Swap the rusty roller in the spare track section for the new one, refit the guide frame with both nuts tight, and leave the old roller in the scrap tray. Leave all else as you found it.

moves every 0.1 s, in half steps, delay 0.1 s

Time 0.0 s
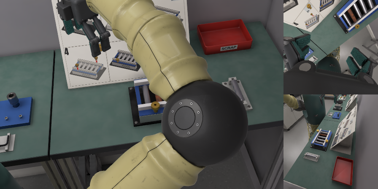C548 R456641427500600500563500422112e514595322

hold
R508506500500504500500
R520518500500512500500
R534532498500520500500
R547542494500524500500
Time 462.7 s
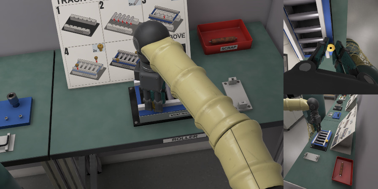C548 R497689413500600500472500404022e542634302

hold
R500500500
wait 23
R499500499501508499500
R499500499501520499500
R500500500501528499500
R500500500501530499500
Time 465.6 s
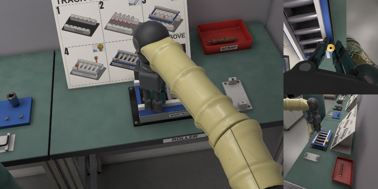C548 R497689413500600500463500407022e541633301

R500500500500530500500
R500500500500530500500
R500500500501530499500
R500500500500530500500
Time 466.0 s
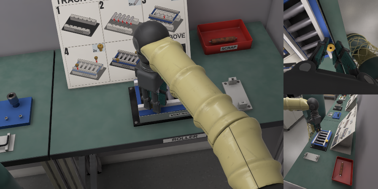C548 R497689413500600500443500418022e540630301

R500500500500530500500
R500500500500530500500
R500500500500532500500
R500500500500532500500
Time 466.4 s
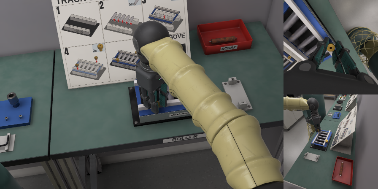C548 R497689413500600500425500434022e539628301

R500500500500530500500
R500500500500528500500
R500500500500530500500
R500500500500530500500
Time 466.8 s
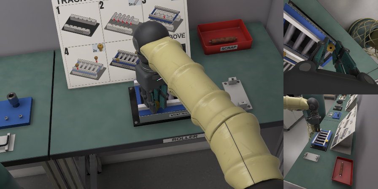C548 R497689413500600500412500453022e538625300

R500500500500530500500
R500500500500530500500
R500500500500522500500
R500500500500510500500
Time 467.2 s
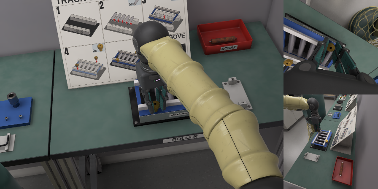C548 R497689413500600500404500474022e537623300

hold
hold
R500500500500518500500
R500500500500550500500
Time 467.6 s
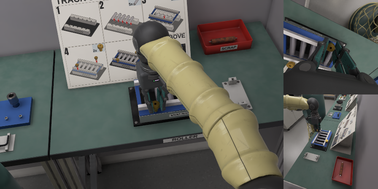C548 R497689413500600500402500478022e537622300

R500500500500572500500
R500500500500576500500
R500500500500576500500
R500500500501578501500
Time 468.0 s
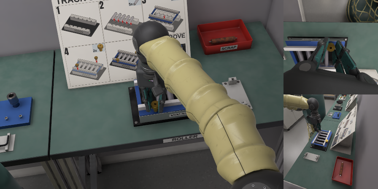C548 R497689413500600500405500530022e533615300

R500500500501578501500
R500500500500578500500
R500500500500578500500
R500500500500576500500
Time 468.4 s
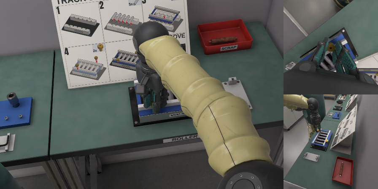C548 R497689413500600501439500579022e528608299

R500500500500576500500
R500500500500578500500
R500500500500578500500
R500500500500578500500
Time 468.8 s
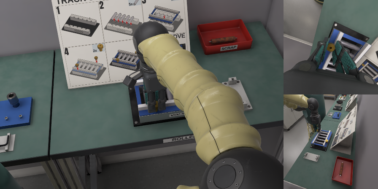C548 R497689413500600501494499600022e523600300

R500500500500578500500
R500500500500576500500
R500500500500576500500
R500500500500578500500
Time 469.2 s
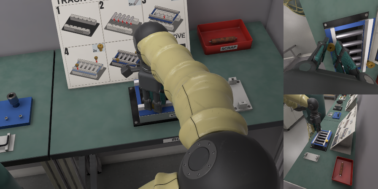C548 R497689413500600501551499586022e515591301

R500500500500578500500
R500500500497576500500
R500500500497576500500
R500500500500560500500
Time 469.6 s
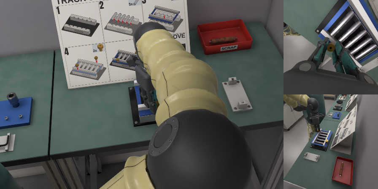C548 R497689413500600501590500543022e506582304

R500500500500528500500
hold
hold
R500500500500500500514
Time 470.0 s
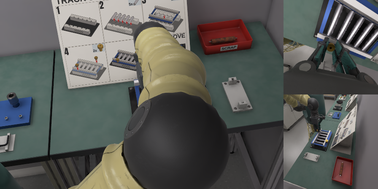C548 R497689413500600501597500524022e503580304

R500500500500500500513
hold
hold
hold
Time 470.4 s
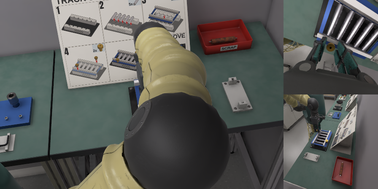C548 R497689413500600501597500524035e503580304

hold
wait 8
R499500501500486500500
R499500501500462500500
R500500500500446500500
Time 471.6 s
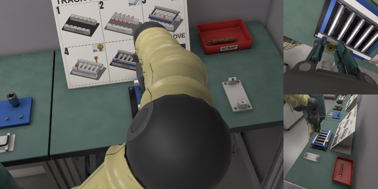C548 R496689413500600501593500537035e506582304

R500498500500440500500
R500500500500440500500
R500500500500440500500
R500500500500440500500
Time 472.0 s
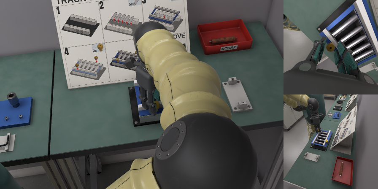C548 R497689413500600501566500575035e513589302

R499500501501440499500
R499500501499440499500
R499500501499440499500
R499500499500440500500
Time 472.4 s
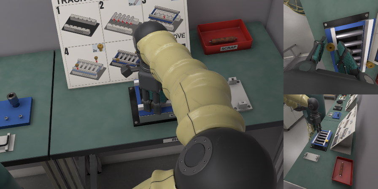C548 R496689413500600500526500597035e519595301

R499500499500440500500
R500500500500440500500
R501500501500440500500
R500500500500442500500
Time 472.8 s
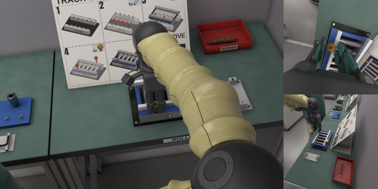C548 R497689413500600500479500598035e524601300

R500500500500442500500
R500502500500440500500
R499500501500440500500
R499500501500440500500
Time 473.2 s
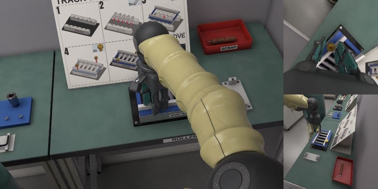C548 R497689413500600501438500578035e528606300

R499500501500440500500
R500500500500440500500
R500500500500440500500
R499500499500440500500
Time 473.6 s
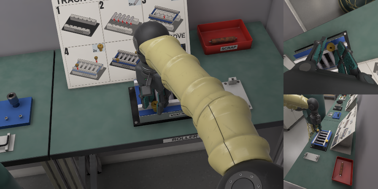C548 R497689413500600501409500542035e531612299

R497500500499442499500
R499500501500442497500
R499500501500440500500
R500500500500440500500
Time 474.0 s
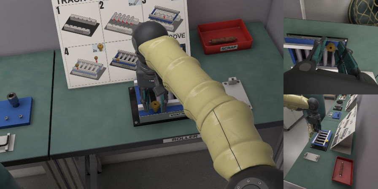C548 R496689413500600500400500497035e534616300

R501500499500454500500
R500500500500478500500
hold
hold
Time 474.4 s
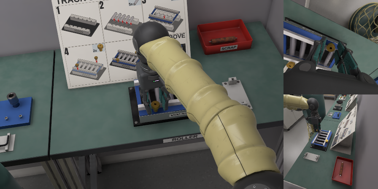C548 R497689413500600501403501476035e535618300

hold
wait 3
R499500499500500500465
hold
hold
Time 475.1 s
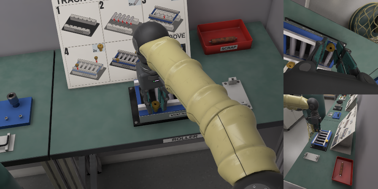C548 R497689413500600501403501476023e535618300

R500500500
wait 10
R499500501
hold
hold
hold
hold
hold
R500500500500518500500
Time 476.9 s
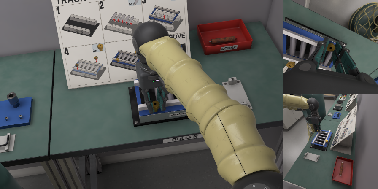C548 R497689413500600501403501476022e535618300

R500500500500550500500
R499500501500572500500
R499500501500578500500
R499500501501576501500
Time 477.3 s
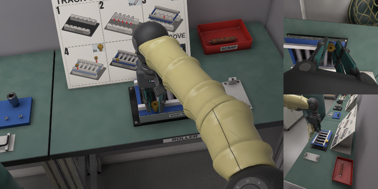C548 R497689413501600500403501524022e531612300

R499500501501576501500
R500500500501578501500
R500500500501578501500
R499500501500578500500
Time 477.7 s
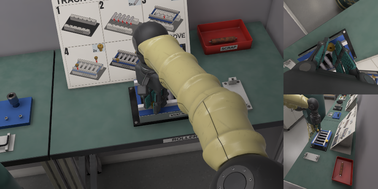C548 R497689413500600501433500574022e527605300

R499500501500576500500
R499500501501576501500
R500500500501578501500
R500500500500578500500
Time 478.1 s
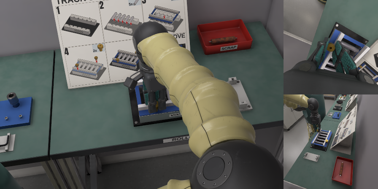C548 R497689413500600501486499599022e520597300

R500498500500578500500
R500498500500576500500
R499498501500576500500
R499498501500578500500
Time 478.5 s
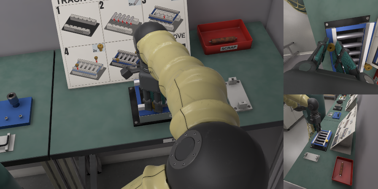C548 R497689413500600501544499590022e513588302

R499498501500578500500
R499498501500578500500
R500498500500576500500
R500498500500576500500
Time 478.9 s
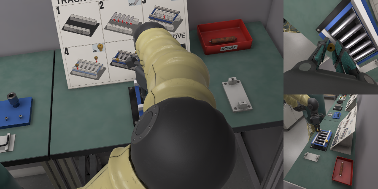C548 R497689413500600501587499549022e502579305

R500498500499560501500
R499498501499528501500
R500498500500506500500
hold
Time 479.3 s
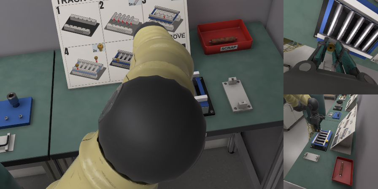C548 R497689413500600501597500524022e497575307

hold
R500500500500500500515
R500500500500500500513
hold
hold
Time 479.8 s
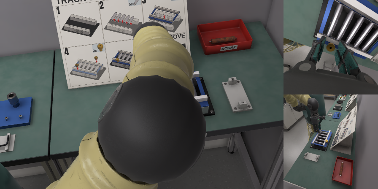C548 R497689413500600501597500523035e497575307

hold
hold
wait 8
R499500501500486500500
R499500501500462500500
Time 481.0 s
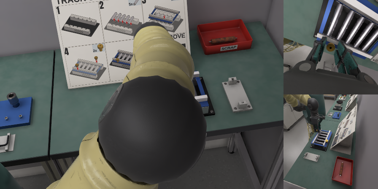C548 R496689413500600501596500528035e498576306

R500500500500446500500
R500500500500440500500
R500500500500440500500
R500500500500440500500
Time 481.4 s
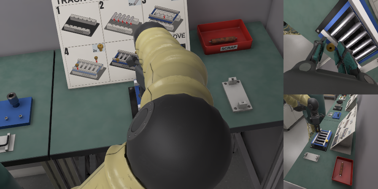C548 R497689413500600501575500566035e506582304

R500500500500440500500
R499500499500440500500
R499500501501440499500
R500500500501440499500
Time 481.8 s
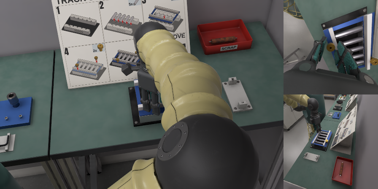C548 R497689413500600501537499593035e513589301

R500500500500440500500
R499500499499440499500
R499500501499440499500
R499500501500442500500
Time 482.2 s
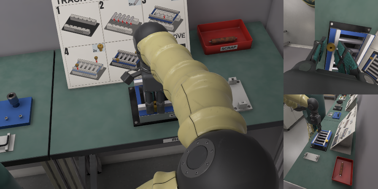C548 R496689413500600501491499600035e519595301

R500500500500442500500
R500500500500440500500
R499500501500440500500
R500502500500440500500
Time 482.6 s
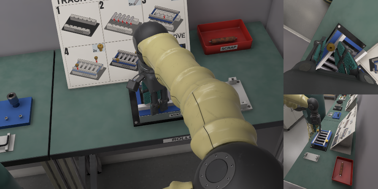C548 R497689413500600501448499585035e524601300

R500500500500440500500
R500500500500440500500
R499500501500440500500
R499500501499440499500
